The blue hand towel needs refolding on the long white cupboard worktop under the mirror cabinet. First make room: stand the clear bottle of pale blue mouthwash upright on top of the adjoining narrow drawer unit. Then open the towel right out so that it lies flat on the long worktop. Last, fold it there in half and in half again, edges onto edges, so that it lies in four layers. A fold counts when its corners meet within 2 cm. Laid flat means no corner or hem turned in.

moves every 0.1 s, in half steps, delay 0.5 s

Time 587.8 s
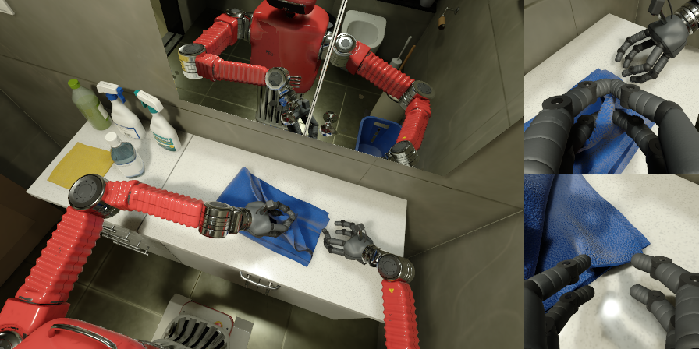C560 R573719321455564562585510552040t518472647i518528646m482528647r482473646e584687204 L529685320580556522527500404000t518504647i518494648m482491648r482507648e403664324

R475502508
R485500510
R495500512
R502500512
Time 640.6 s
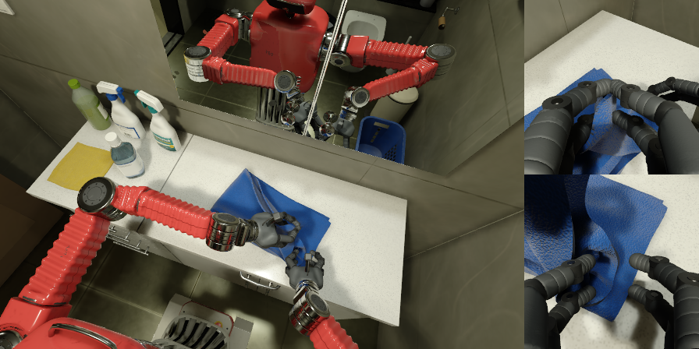C560 R546717298513572568599488493029t518478646i518523646m482523646r482477646e581656189 L534690314580556522527500404000t518504647i518494648m482491648r482507648e409665323

hold
hold
R499498498t500502500i500498500m500498500r500502500
R497498499t500507498i500491498m500491498r500509498
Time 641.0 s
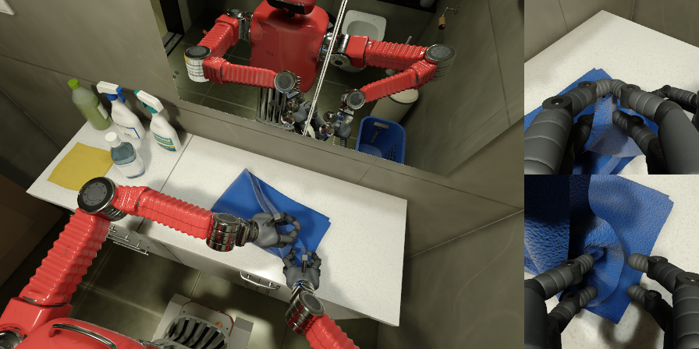C560 R545720299514571569599488493032t518476647i518524646m482524646r482476646e581655193 L534690314580556522527500404000t518504647i518494648m482491648r482507648e409665323

Rt500514495i500481493m500480493r500519493
R497498499501500497500t500521491i500471487m500471487r500529487
R497498499t500520491i500472486m500473486r500528486
R495496498501500497500t500513496i500483493m500483493r500517493
R495496498499500498500t500509497i500489496m500487495r500513495
R496498497499500498500t500511496i500487495m500484493r500515493
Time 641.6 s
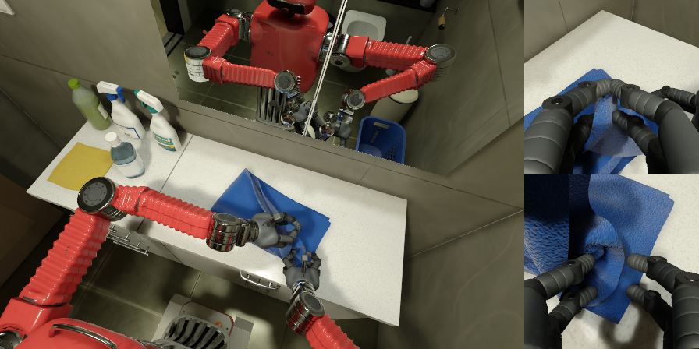C560 R545720299514571569599488493027t518478646i518522646m482521646r482478646e581655193 L534690314580556522527500404000t518504647i518494648m482491648r482507648e409665323

R497498499499500498500m500485493r500515493
R497498499501500497500t500512495i500485493m500483492r500518492
R496498500501500497500t500514494i500483492m500481491r500519491
Rt500516492i500480489m500478488r500522488
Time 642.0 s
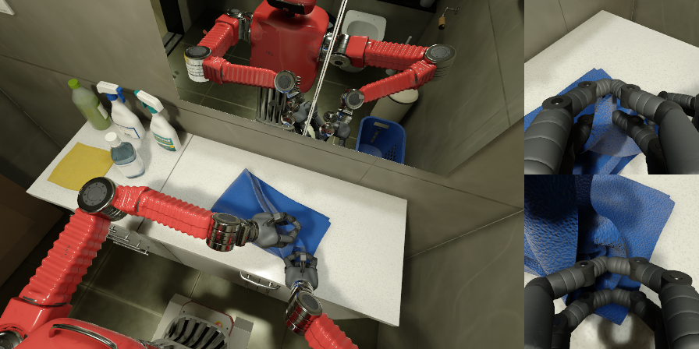C560 R544720299515571569599487493000t518492642i518503639m482505640r482495640e581654194 L534690314580556522527500404000t518504647i518494648m482491648r482507648e409665323

R496496497499500498500t500518490i500477486m500475485r500525485
R496496497t500519489i500476485m500474483r500526484
R496498500501500497500
Rm500473484
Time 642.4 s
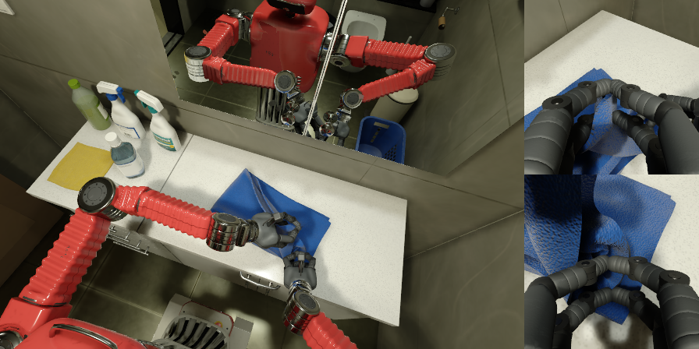C560 R544721299516571568599485493000t518493643i518503641m482505642r482495642e580653196 L534690314580556522527500404000t518504647i518494648m482491648r482507648e409665323

Rr500526484
hold
R499496498m500473483
Ri500476485
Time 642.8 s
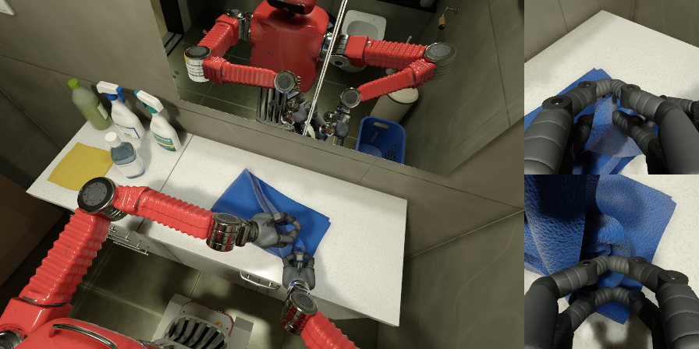C560 R543720299517571568598484493000t518493644i518503642m482505643r482495643e580652197 L534690314580556522527500404000t518504647i518494648m482491648r482507648e409665323

R499490498
R499484498
R499482498
R499486498
R500490500
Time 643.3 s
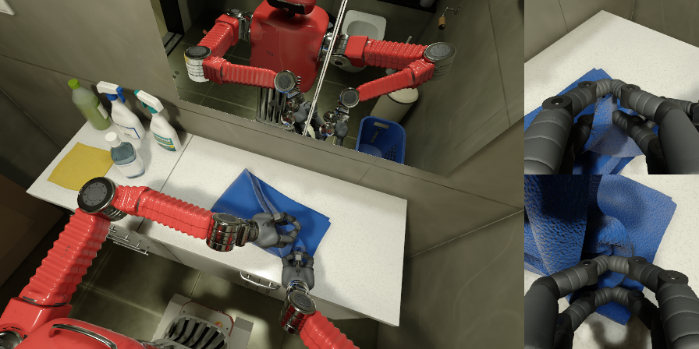C560 R543721299517571569598483493000t518493644i518503642m482505643r482495643e580651198 L534690314580556522527500404000t518504647i518494648m482491648r482507648e409665323

hold
hold
hold
R501498497
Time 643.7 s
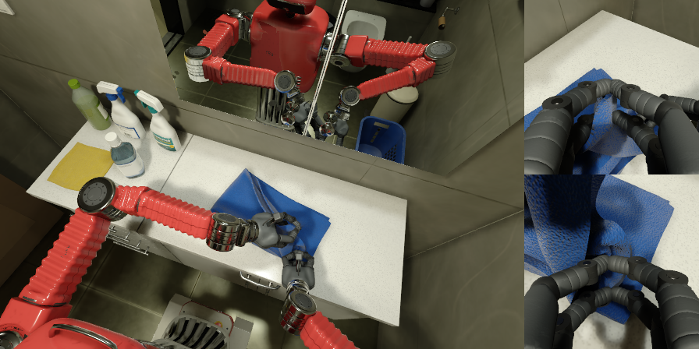C560 R542718299517571569598483493000t518493644i518503642m482505643r482495643e580650197 L534690314580556522527500404000t518504647i518494648m482491648r482507648e409665323

Ri500476486
R501496497t500514493i500483491m500481489r500520489
Rt500502499i500498500m500496498r500504499
R501496497t500493502i500510504m500509503r500492503
R501496497t500492502i500512504m500510503r500491503
Rt500494502
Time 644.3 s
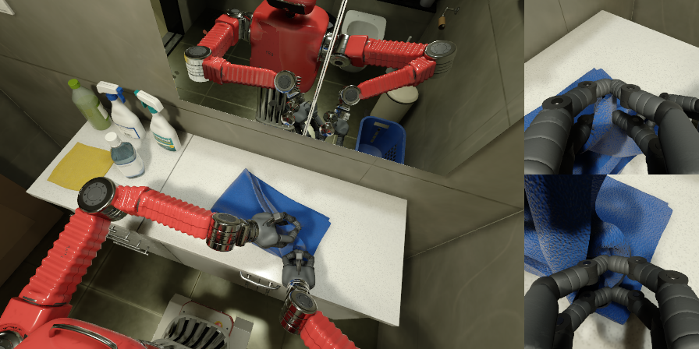C560 R542718299517571569598483493000t518493644i518503642m482505643r482495643e580650197 L534690314580556522527500404000t518504647i518494648m482491648r482507648e409665323

hold
Rt500496501i500505501m500505501r500495501
R501496497t500497500
Rr500497500
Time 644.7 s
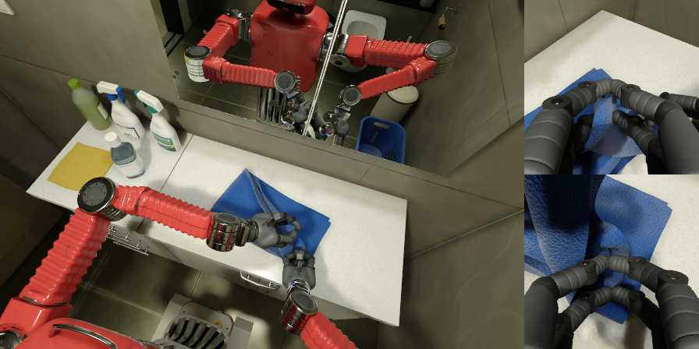C560 R543718299517571569598483493000t518491645i518505643m482507644r482493644e580650196 L534690314580556522527500404000t519504647i518494648m482491648r482507648e409665323

Ri500501500m500501500
Rt500497500i500503500m500503500r500497500
Rr500497500
R501496497
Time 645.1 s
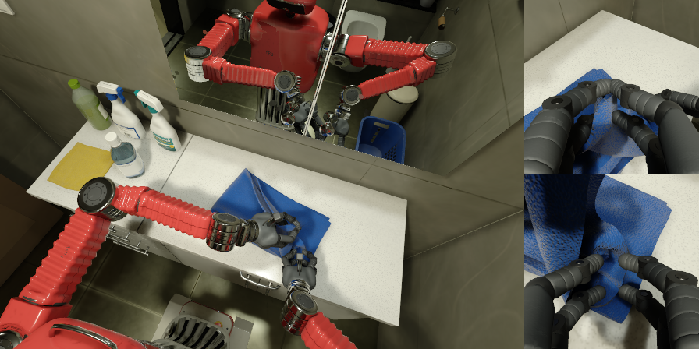C560 R543717299517571569598483493015t518485647i518515646m482515646r482485646e580650196 L534690314580556522527500404000t518504647i518494648m482491648r482507648e409665323

hold
Rt500497500i500503500m500503500r500496500
Ri500503500
hold
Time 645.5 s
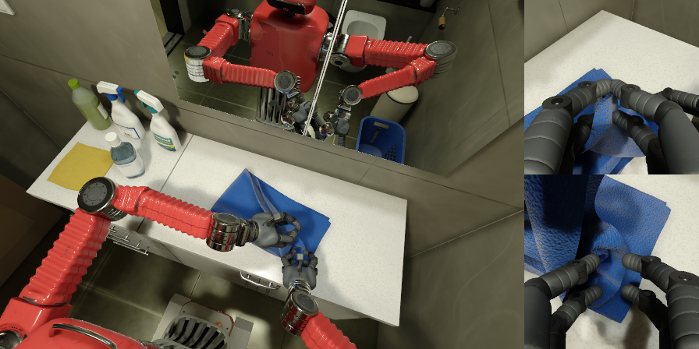C560 R543717299517571569598483493022t518481647i518519647m482519647r482481647e580651196 L534690314580556522527500404000t518504647i518494648m482491648r482507648e409665323

R502496499r500499500
Rt500497500i500504500m500504500r500497500
Ri500503500
hold
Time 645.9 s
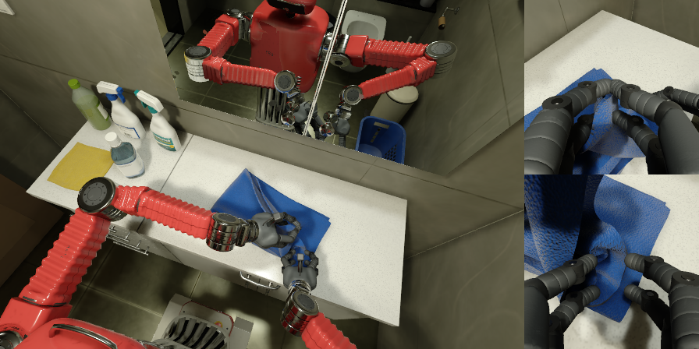C560 R543717299517571569598483493027t518478647i518521647m482521647r482478647e580651195 L534690314580556522527500404000t518504647i518494648m482491648r482507648e409665323

Rm500501500
R501496497t500497500i500503500m500503500r500497500
Rr500497500
hold
